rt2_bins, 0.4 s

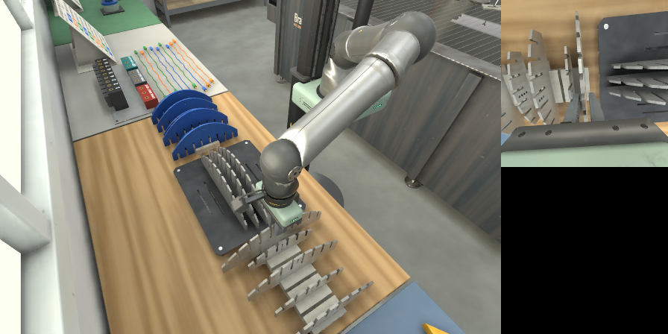R 396 -515 99, 0 0 -100, -100 -1 0, 16. Base. Camera 662 -721 674, -59 32 -74, 49 87 -2

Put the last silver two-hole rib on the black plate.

0 128 128 127 128 128 128 255 128 128 128
